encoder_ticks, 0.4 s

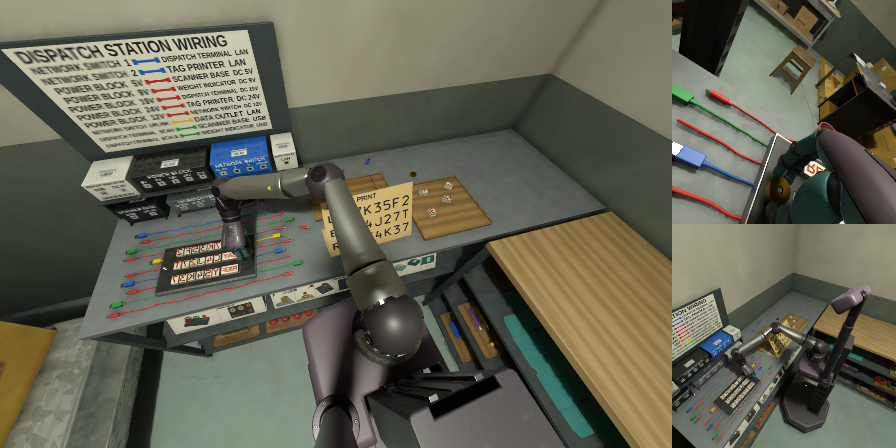R joints -4 82 64 59 145 -87 63, 471 314 46, 0 0 -100, -98 20 0, 25, tips 14 25 125, 24 65 125, 6 65 125, -10 43 56, -22 42 51. Torso joints 759. Base. Camera 12 133 773, 53 -18 -83, -32 -95 0
2006,2984,2776,2724,3698,1054,2770,25,14,25,125,24,65,125,6,65,125,-10,43,56,-22,42,51,759,0,0,2048

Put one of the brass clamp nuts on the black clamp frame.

1946,2981,2770,2671,3652,946,2640,36,15,21,125,24,71,125,6,72,125,-10,41,61,-22,41,54,759,0,0,2048
